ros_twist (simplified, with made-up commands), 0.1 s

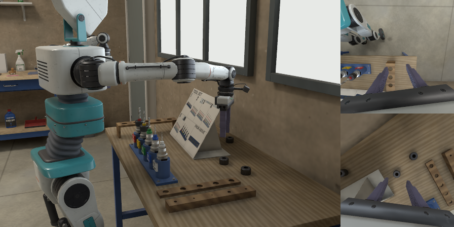R 612 -291 150, 0 0 -100, -82 -58 0, 64. L 350 410 295, 0 0 -100, 8 100 0, 64. Base. Camera -342 -1337 580, 52 82 -24, 84 -54 -1

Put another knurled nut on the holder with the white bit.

right_twist: {linear: {x: -0.005, y: 0.000, z: -0.194}, angular: {x: 0.00, y: 0.00, z: 0.00}}
right_gripper: {position: 0.064}
left_twist: {linear: {x: 0.000, y: 0.000, z: 0.000}, angular: {x: 0.00, y: 0.00, z: 0.00}}
left_gripper: {position: 0.064}
cmd_vel: {linear: {x: 0.000, y: 0.000}, angular: {z: 0.00}}
